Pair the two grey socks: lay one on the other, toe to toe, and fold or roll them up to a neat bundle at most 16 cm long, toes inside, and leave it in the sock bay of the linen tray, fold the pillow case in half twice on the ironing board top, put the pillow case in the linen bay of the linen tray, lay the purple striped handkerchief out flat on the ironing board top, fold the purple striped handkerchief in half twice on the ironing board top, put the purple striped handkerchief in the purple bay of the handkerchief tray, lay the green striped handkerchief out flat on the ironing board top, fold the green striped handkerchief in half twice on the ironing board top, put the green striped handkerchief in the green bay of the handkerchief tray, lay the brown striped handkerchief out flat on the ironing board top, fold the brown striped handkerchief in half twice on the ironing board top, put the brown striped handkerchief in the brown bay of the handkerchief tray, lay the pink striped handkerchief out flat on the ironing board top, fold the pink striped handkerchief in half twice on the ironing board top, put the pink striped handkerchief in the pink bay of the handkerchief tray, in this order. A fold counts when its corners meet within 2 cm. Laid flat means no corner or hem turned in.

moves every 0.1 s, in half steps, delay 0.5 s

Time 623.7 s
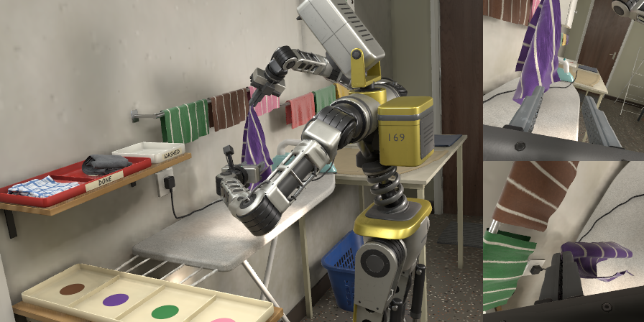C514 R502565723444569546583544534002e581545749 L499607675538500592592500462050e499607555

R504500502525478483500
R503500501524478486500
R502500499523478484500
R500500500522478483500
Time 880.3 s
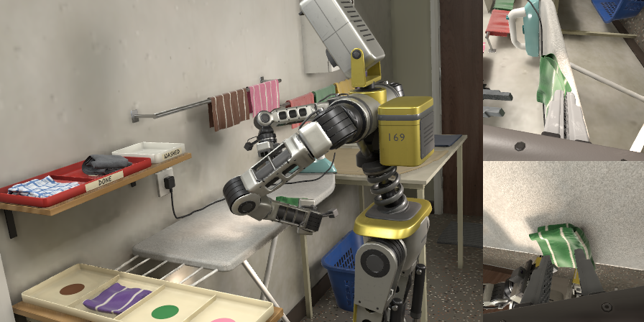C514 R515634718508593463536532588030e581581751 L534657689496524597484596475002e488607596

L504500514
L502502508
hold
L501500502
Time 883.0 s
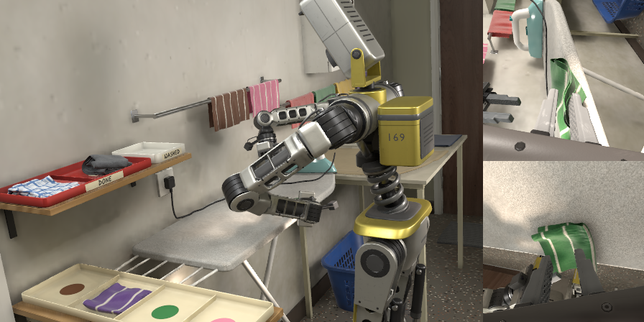C514 R515634718508593463536532588030e581581751 L536652693496524597483595475016e488606598

L498504480
L498508480500500500503
L499512487
L499516491500500500505
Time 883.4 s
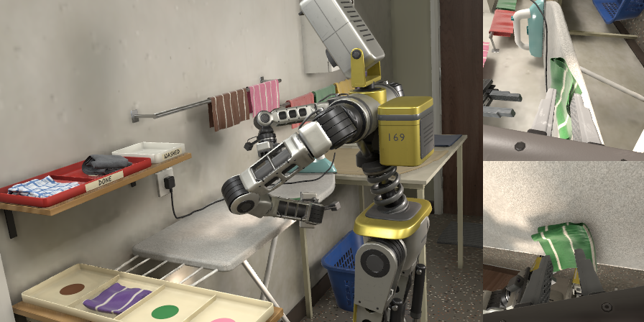C514 R515634718508593463536532588030e581581751 L536652688495524597485596475020e488606594

L500520496
L500520500
L499516503
L498512501
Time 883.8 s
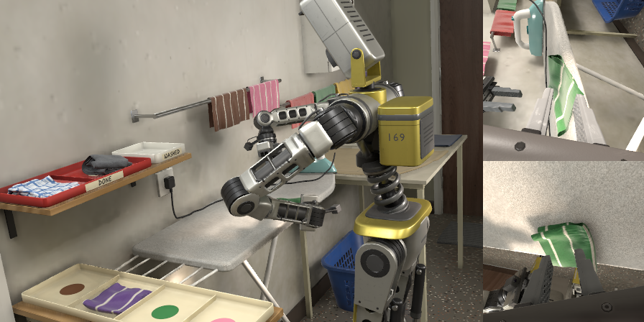C514 R515634718508593463536532588030e581581751 L536653684495524597484596475028e488607591

hold
L500502500500500500504
hold
hold
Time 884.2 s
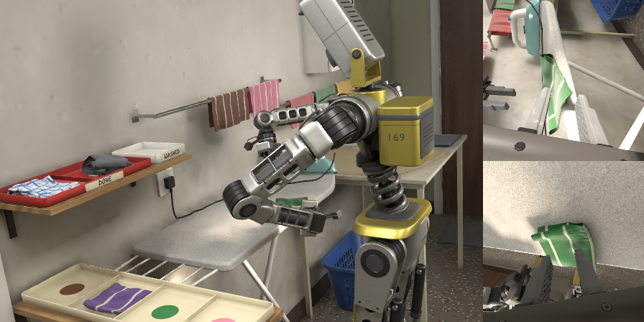C514 R515634718508593463536532588030e581581751 L536657683495524597484596475033e489609591

hold
hold
L500500504
L501502509500500500503
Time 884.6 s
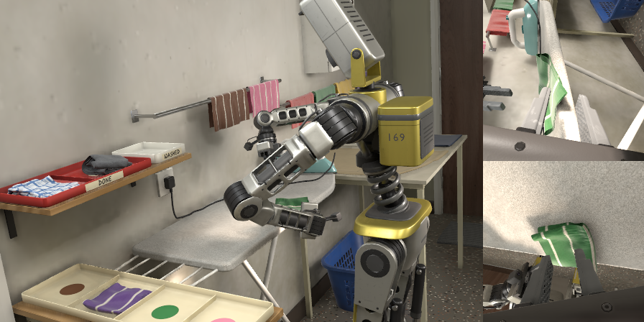C514 R515634718508593463536532588030e581581751 L536658683495524597484596476037e489609590

L500502512
L502502515500502500504
L503502517
L501500518
L501500518
L501500518
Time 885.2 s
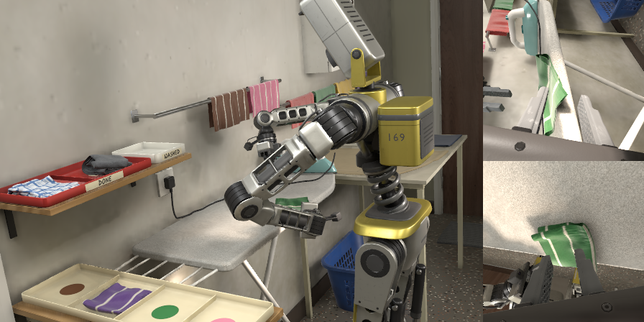C514 R515634718508593463536532588030e581581751 L536658685495524597484596476040e490610592

L500500516
L500502516498500501505
L500500516
L502498515500500500492
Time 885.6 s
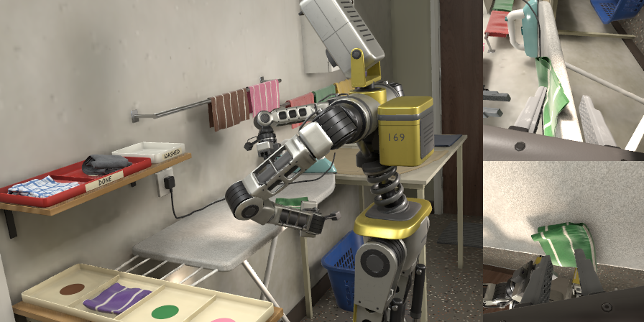C514 R515634718508593463536532588030e581581751 L536659689496524597484596476044e490610595

L500494512
L500490507500500500489
L499486503
L500486500500500500492
